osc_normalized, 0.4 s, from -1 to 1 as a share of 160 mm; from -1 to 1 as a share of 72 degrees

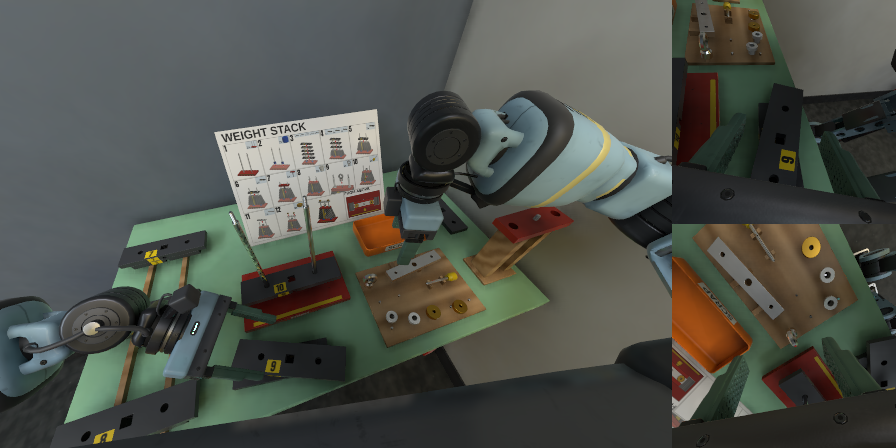R 439 -161 185, 0 0 -100, -98 19 0, 74. L 312 102 102, -15 -84 -53, -98 17 0, 74. Base. Head -7 49. Camera 202 -10 519, 66 -8 -75, -12 -99 0

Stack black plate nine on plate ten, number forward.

[0.000, 0.000, 0.000, 0.000, 0.000, 0.000, -0.34, -0.032, -0.023, -0.054, -0.001, 0.000, -0.004, -0.34, 0.000, 0.000, 0.000, 0.000, 0.000]
